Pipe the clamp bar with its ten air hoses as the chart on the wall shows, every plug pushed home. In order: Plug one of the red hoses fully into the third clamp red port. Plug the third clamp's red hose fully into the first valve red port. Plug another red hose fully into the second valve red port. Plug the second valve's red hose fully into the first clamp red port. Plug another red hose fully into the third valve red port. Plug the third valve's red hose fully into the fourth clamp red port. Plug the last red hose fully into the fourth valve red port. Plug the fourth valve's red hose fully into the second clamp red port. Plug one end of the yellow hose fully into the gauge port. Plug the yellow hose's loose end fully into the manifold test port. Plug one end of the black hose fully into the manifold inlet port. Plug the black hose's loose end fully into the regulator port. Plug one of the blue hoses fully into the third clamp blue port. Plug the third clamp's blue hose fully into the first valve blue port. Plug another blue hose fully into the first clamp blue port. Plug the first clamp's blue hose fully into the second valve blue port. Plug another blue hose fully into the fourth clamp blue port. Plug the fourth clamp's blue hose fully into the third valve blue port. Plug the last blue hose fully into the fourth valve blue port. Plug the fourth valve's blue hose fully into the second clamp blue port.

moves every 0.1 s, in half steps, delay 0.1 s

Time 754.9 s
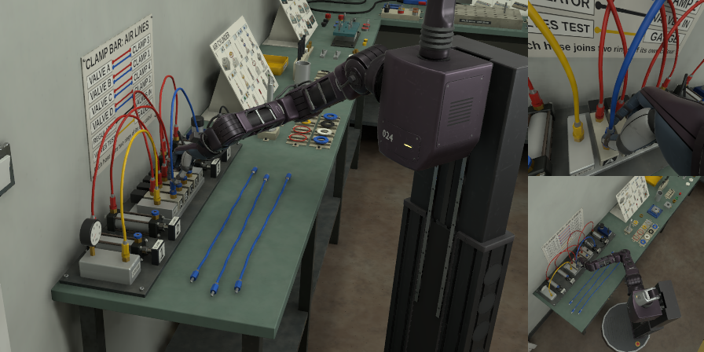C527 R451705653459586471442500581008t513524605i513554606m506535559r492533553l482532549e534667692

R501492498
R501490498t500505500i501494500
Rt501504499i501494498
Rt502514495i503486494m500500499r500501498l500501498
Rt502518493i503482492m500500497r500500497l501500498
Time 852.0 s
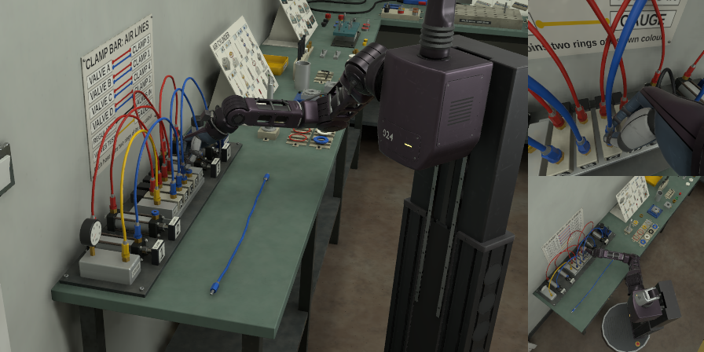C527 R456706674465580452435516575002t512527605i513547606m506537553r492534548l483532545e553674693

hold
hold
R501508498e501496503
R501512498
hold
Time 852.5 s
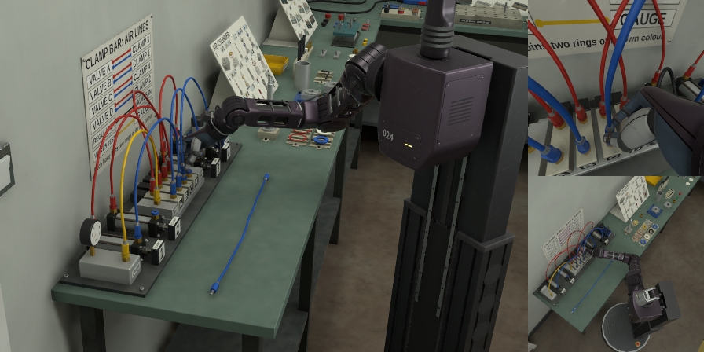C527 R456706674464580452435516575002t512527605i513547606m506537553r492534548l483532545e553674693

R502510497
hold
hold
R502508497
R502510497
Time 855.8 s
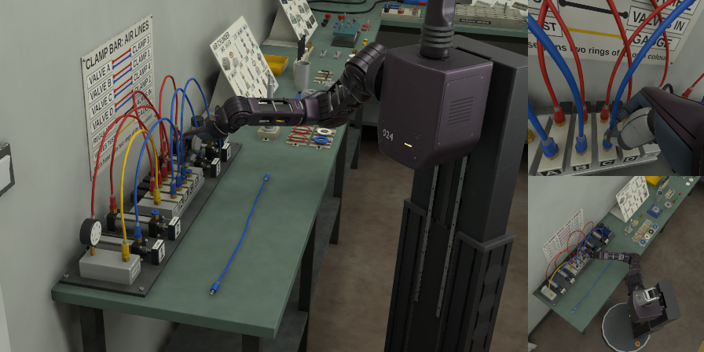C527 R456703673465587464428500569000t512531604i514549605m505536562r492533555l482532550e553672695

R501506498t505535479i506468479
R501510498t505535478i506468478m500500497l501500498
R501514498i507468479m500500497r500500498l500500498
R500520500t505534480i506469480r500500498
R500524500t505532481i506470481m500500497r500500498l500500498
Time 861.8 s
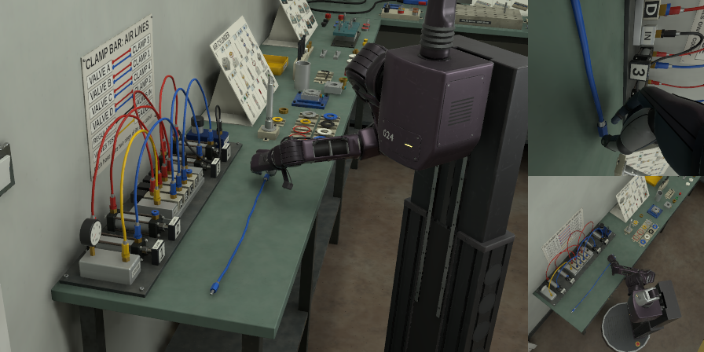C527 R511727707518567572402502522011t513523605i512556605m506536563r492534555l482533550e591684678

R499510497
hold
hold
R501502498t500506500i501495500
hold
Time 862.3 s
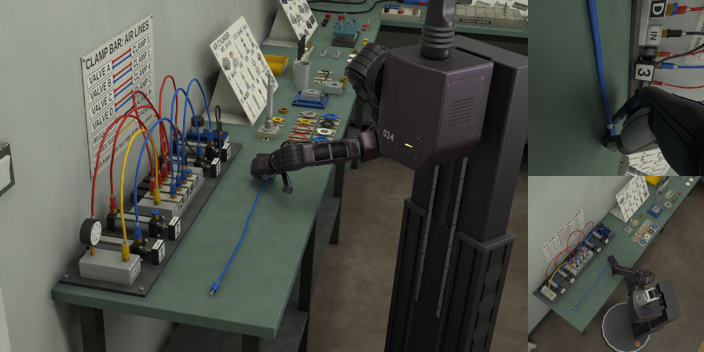C527 R511729707518567572402502522010t512524605i512555606m506536563r492534555l482533550e591684678

R502502497t500507500i501494500
Rt500506500i501493500
Rt500503499
R501502498t502516494i503482493m500500498r500500499
R501498498t504530485i507468483m500500497r500500498l500500498
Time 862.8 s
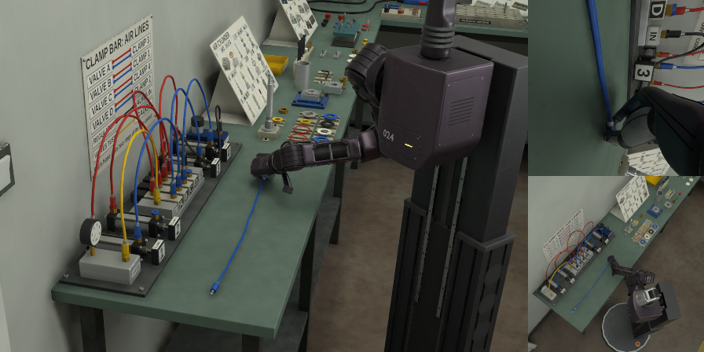C527 R511729707517567572402502522003t512530605i513553607m506536562r492534555l482533550e591684678

R501490498t506539475i509460472l501500498
R501478498i509463474m500500497r500500498
R501470498t504534481i507468481m500500497r500500498l501501498
R499478497t502525488i505474488r500500498
Rt502519493i504480492m500500497r500500498l500500498
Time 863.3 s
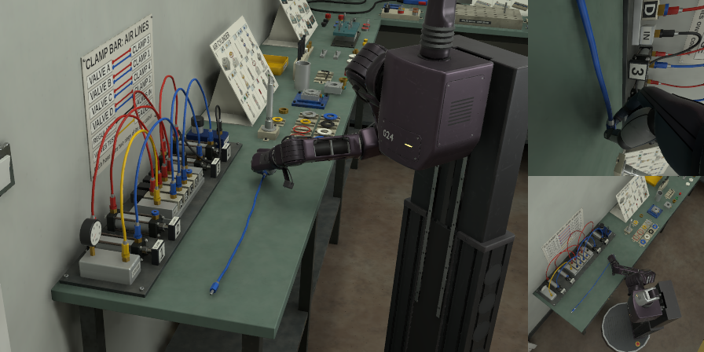C527 R511725707518567572402502522000t513531604i513551606m506536558r492534552l483533547e592683679

Rt502519492r500500498l500500498
Rm500500497r500500498
hold
Rt501520492m500500498r500501498l500501498
hold
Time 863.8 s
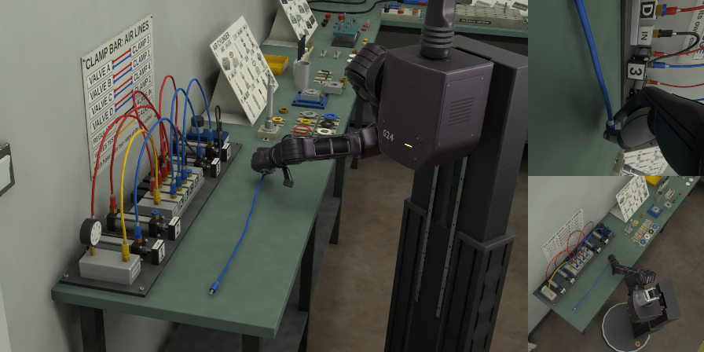C527 R511724707518567572402502522000t514531605i513551606m506537554r492534549l482534544e592683679

hold
Rm500501499r500501499l500501499
hold
hold
hold
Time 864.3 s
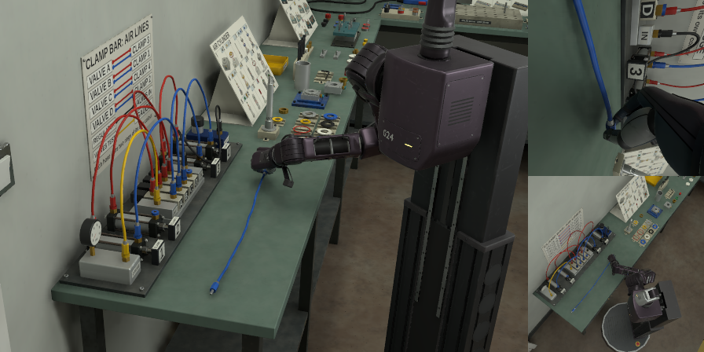C527 R511724707518567572402502522001t514531605i513551606m506538553r492535547l482534543e592683679

Rr499501499l502497503
hold
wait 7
R495484497493500508500
R493470496484500519500
R485460494470500531500
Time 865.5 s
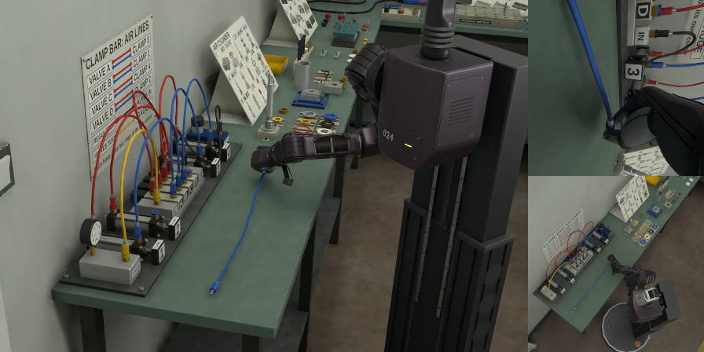C527 R510722707514571569402498522001t514531605i513551606m506538553r491536547l483532545e593682679

R477456491460500539500
R466450487456500543500e514480515
R459446483454502542500
R451440480451506539500
R446436477452508534500
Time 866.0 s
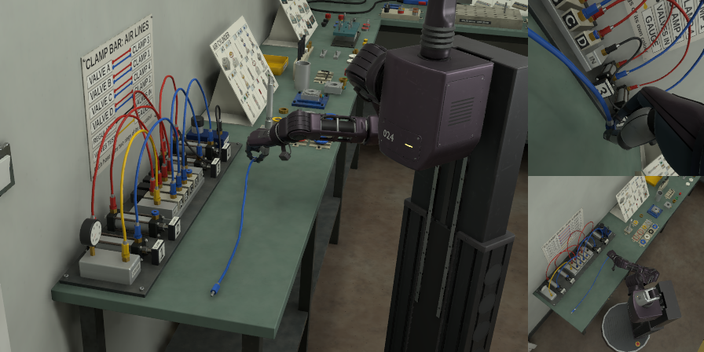C527 R501710703486592536408474530001t513530605i513551606m506538553r491536547l483532545e596678683

R441432474451512531500
R439434473449514528500
R436438474448518525500
R435444473447522522500
R434458475447524519500
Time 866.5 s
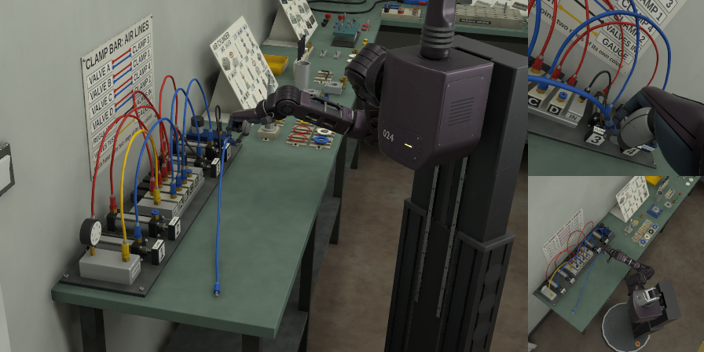C527 R484694695465594497421472555001t513530605i513551606m506538553r491536547l483532545e582683684

R435472476447528519500e426530479
R436494478448530518500e432532466
R438514479447530515500
R443536482450526514500
R450550486458522512500
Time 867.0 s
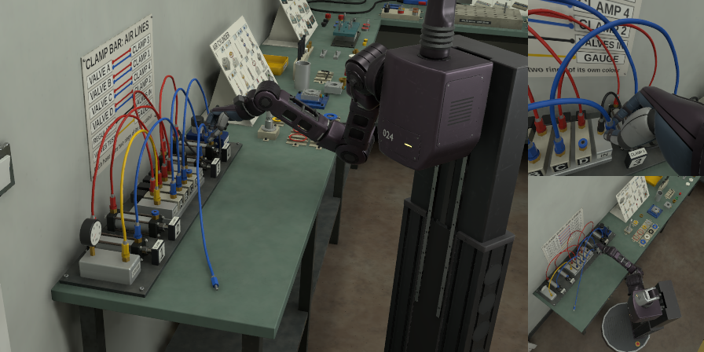C527 R468694689448579467440495580001t513530605i513551606m506538553r491536547l483532545e565691675

R461550488471516510500
R468538491483512506500
R482522494492506502500
hold
R501500498
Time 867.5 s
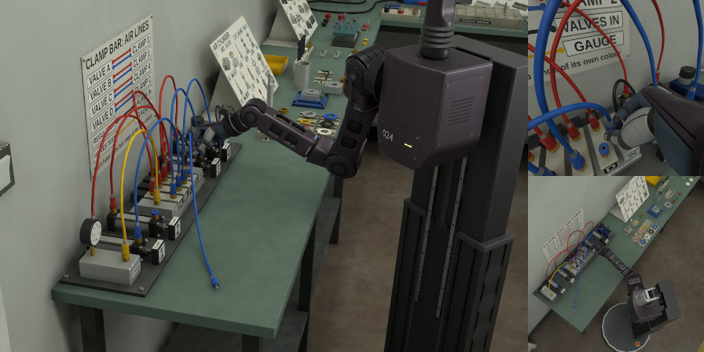C527 R461702688441570460448505585001t512530605i513551606m506538553r491536547l483532545e560694668

hold
hold
hold
hold
hold
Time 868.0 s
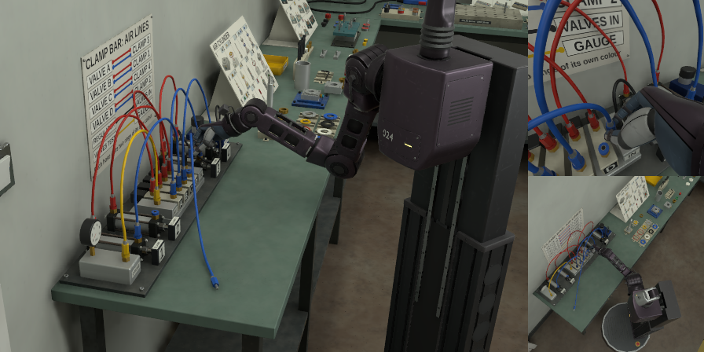C527 R461702688441570460448505585001t512530605i513551606m506538553r491536547l483532545e560694668

hold
hold
hold
hold
hold
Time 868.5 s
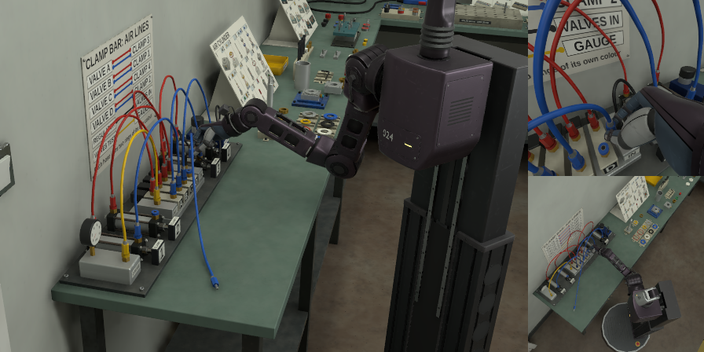C527 R461702688441570460448505585001t512530605i513551606m506538553r491536547l483532545e560694668

hold
hold
hold
hold
R494504483499500495500
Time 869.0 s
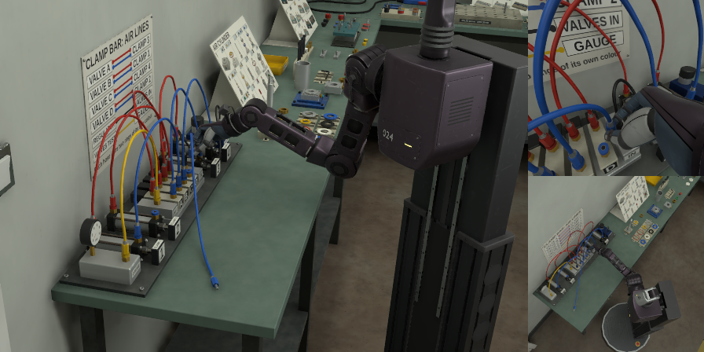C527 R461702688441570460448505585001t512530605i513551606m506538553r491536547l483532545e560694668

R489510468496500491500
R490512471498500492500
R496510484
R500508493
R500508496
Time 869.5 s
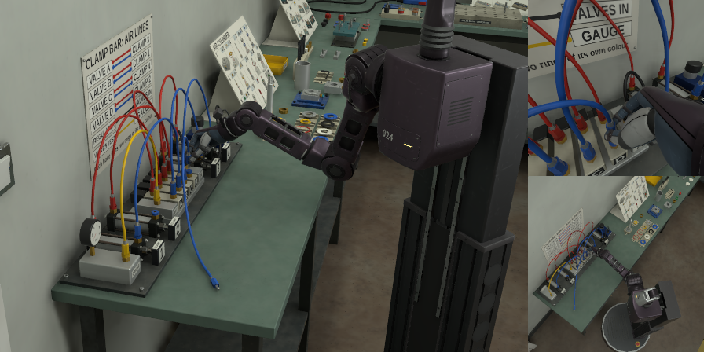C527 R459704683445573459448508585001t512530605i513551606m506538553r491536547l483532545e558695665

R501510498
R501510498
R501508498
hold
hold
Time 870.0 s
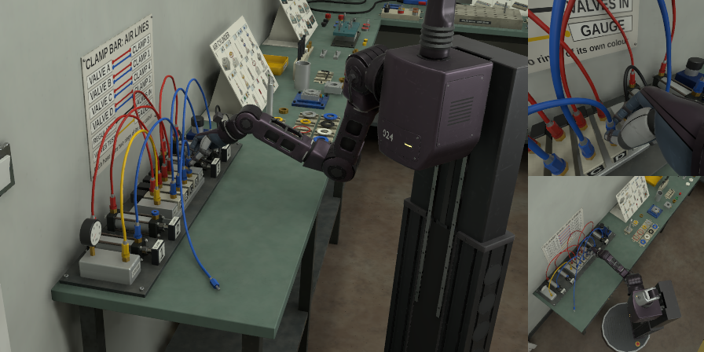C527 R459707683445573459448508585001t512530605i513551606m506538553r491536547l483532545e558695665

hold
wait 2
R501506498
R501512498
hold
R499508497
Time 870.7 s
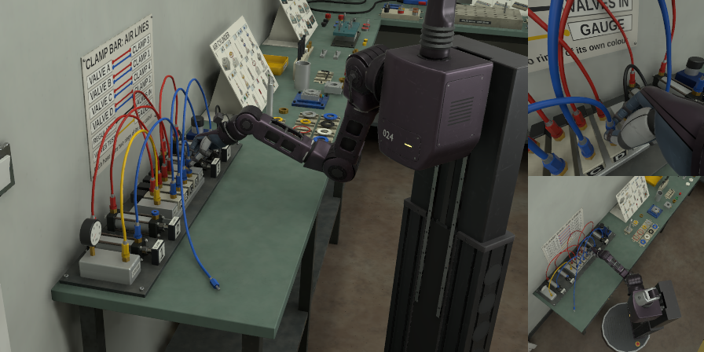C527 R459707683444572459448508585001t513530605i513551606m506538553r491536547l483532545e559696664

hold
R499506497
hold
hold
hold
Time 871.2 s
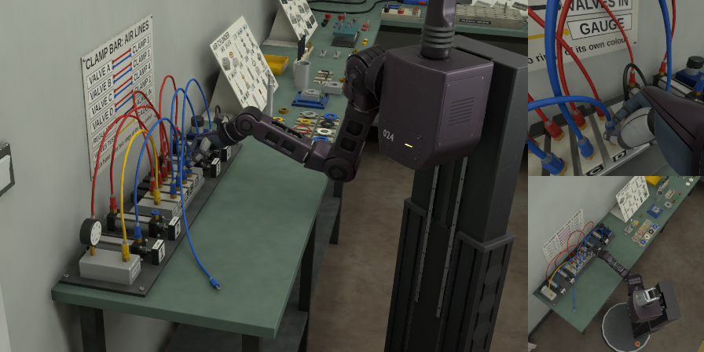C527 R459707683444572459448508585001t513530605i513550606m506538553r491536547l483532545e559696665

R499508497498500496500
R499510497496500495500
R499512497
R499510497
hold
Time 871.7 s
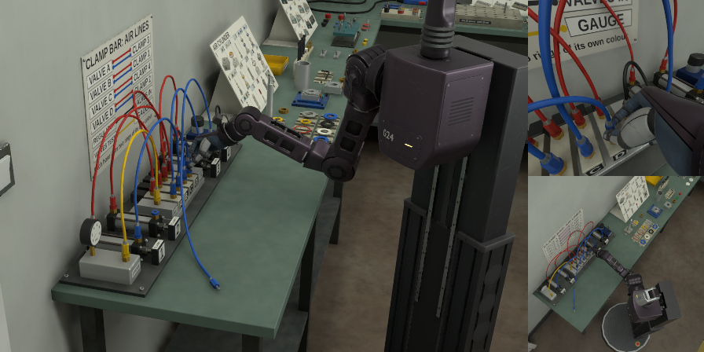C527 R459708683445572458448510585001t513530605i513550606m506538553r491536547l483532545e558695665

R502508497
hold
R500508496
hold
R500510496
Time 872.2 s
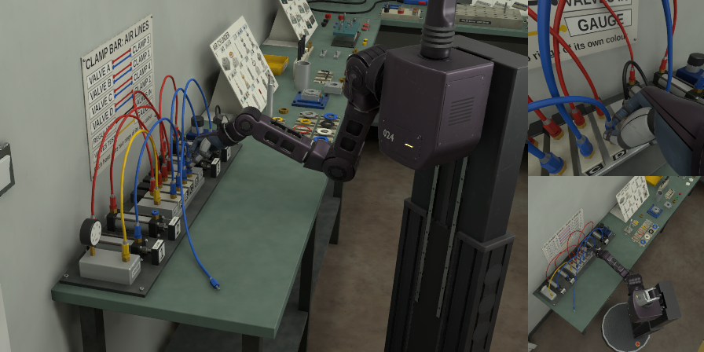C527 R459708683445572458448510585001t513530605i513550606m506538553r491536547l483532545e558696665

R500512496
hold
hold
R499508497t500516494i502485494l500500501
R499504497t500505499i501495499l499500500
R500502496t500499500i500501500l501500500
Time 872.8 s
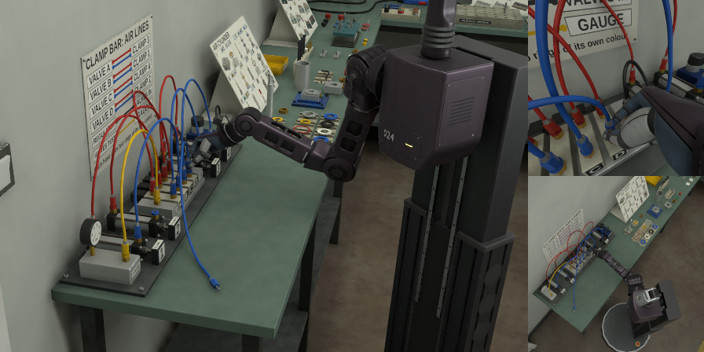C527 R459709683445572458448510585002t514530605i513550605m506538553r491536547l483532546e558695665

R500502496502500497500t500497500i500503500l501500500
R499494497511498493500t500496500i499505500l501500500
R497484498522494487500
R497476498529492482500i500501500
R497476498529492482500t500498500m500499503r500499503l500500501
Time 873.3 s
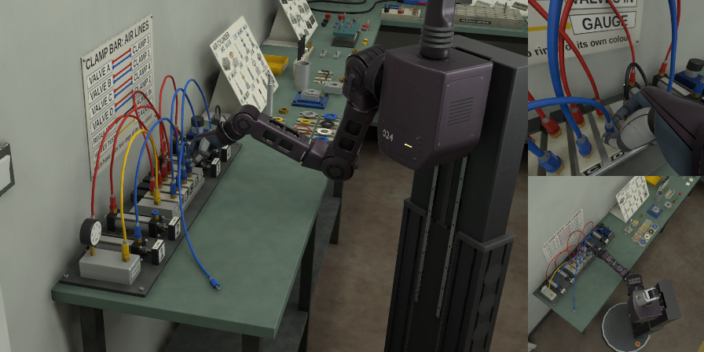C527 R459707683451580464446505584009t514525605i513556606m506538553r491536547l483532545e555694667

R497484498519494488500t499499499m500499506l500500503
hold
Ri499500500m500500502r501498503
Rm499500502r501498503
R501498498r500498503l500501501
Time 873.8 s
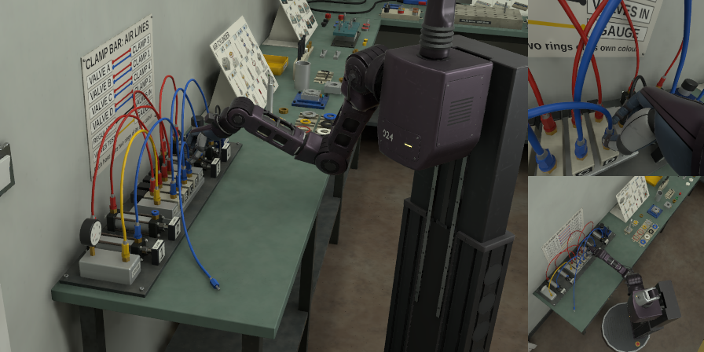C527 R459705684458586472444500583009t513524604i513555606m505536559r492533552l482532548e553693669

R501496498t500504500i501494500m499500504r500500504l500501502
R500490496m500500503
R500488496t500504500i501493499r500501502
Rt500504500
R501498498t500504500i500498500
Rt501508497i501491497r500500499l500500499
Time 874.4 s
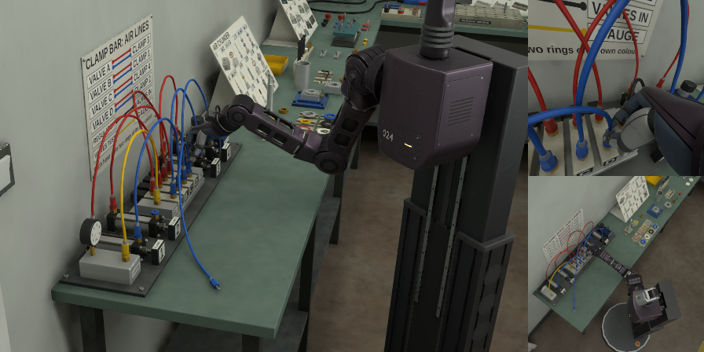C527 R459703683458586472444500583001t513528605i514548605m505536562r492534555l482533550e553692670

R501504498t502521491i504479490m500500498r500500498l500500498
R500506500t504531483i507469481m500500497r500500497l501500498
R501510498t503528486i506472484l501500498
R501514498i506473485m500500497r500500498l501500498
R501520498501500498500t503526488i505474486m500500497r500500498
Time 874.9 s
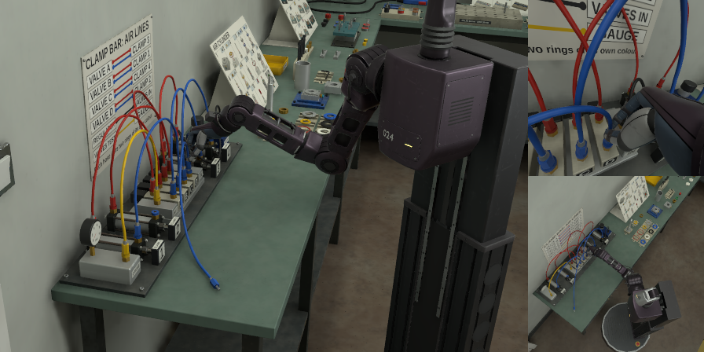C527 R459704683458586472444500583000t513530604i514546605m505536559r492534553l483533548e553693669

R500524500t503523490i505477488r500500498l500500498
R500528500t502520492i504480491m500500497r500500498l500500498
R501532498t501517494i503483493r500500498
R501536498t501515495i503485494m500500498r500500498l500500498
R499534497t500513496i502487495m500500498l500501498
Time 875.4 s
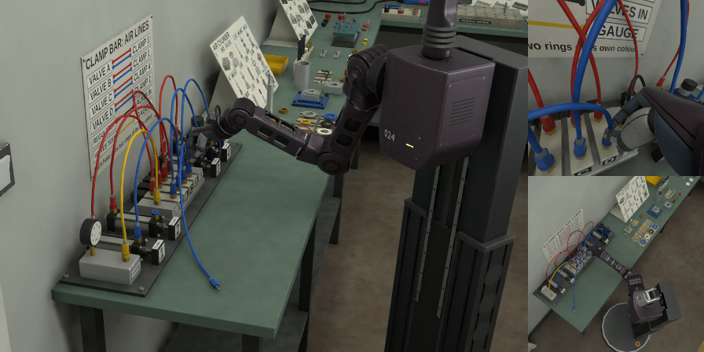C527 R459705684457586472444499583000t513530604i514545605m505537555r492534550l482533545e554693669

R499536497t500511497i502490496r500501498
Rm500501498
R498534496t499511497l500501499
Rt499513496i501489496r499501499
R497524493t499515495i502487495
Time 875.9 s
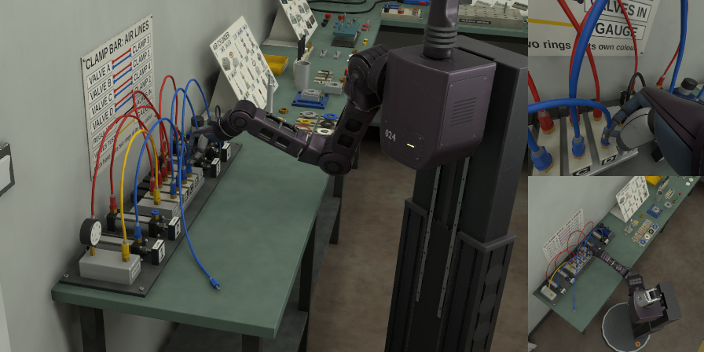C527 R459706684456585472444498583000t515529604i514545605m505538553r492535547l482535543e554693669

R497510493r499501500
R496500495t499514495i501487495m500500501
R494490494t499514495i499486494r500501500e495494509
R497488493t499513496i499488495
R499490495t501511497i502490496m500500499
